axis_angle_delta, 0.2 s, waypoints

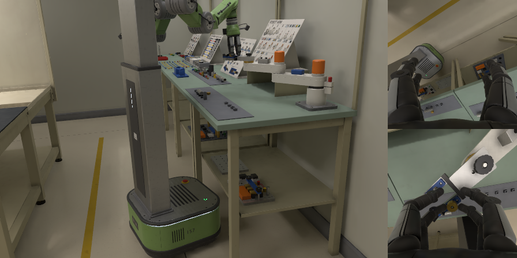R 408 -31 1015, 8 -4 -100, -41 -91 0, 31, tips 18 -23 147, 18 23 146, -18 19 144, -18 -20 144. L 22 539 992, 0 0 -100, 68 73 0, 126, tips 18 74 147, 18 -74 147, -18 -74 147, -18 74 147. Base. Camera -643 -1604 1196, 42 85 -30, 89 -46 -4

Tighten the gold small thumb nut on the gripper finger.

right position: 0.0 -0.1 0.1; rotation: -0.02 0.01 -1.00 4.0; gripper: 3.1; thumb: 0.0 0.0 0.0; index: 0.0 0.0 0.0; middle: 0.0 0.4 0.2; ring: 0.0 -0.1 -0.1
left rotation: -0.72 0.70 0.01 0.1
base: 0.0 0.0 0.0
